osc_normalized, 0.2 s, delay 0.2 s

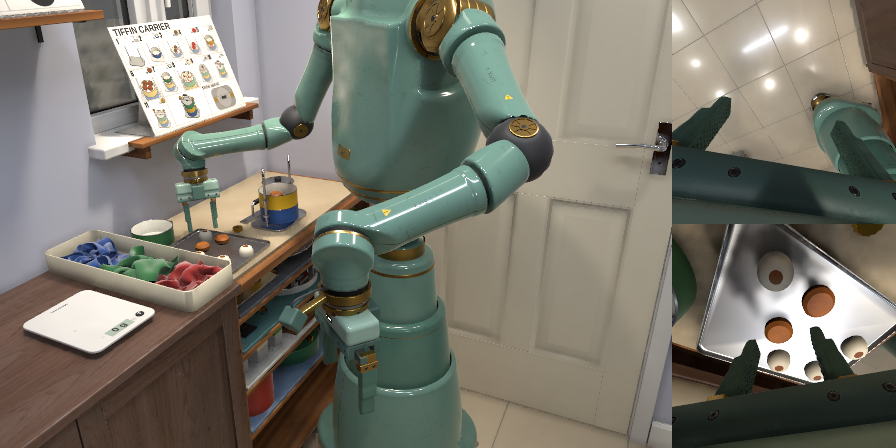R 410 -350 860, 1 21 -98, -99 12 1, 56. L 383 524 959, 0 0 -100, 0 -100 0, 110. Base. Camera 660 1142 1489, -36 -84 -40, -91 41 -3

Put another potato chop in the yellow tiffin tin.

[0.002, 0.005, -0.018, 0.000, 0.000, 0.000, -0.01, 0.000, 0.000, 0.000, 0.000, 0.000, 0.000, -1.00, 0.000, 0.000, 0.000]
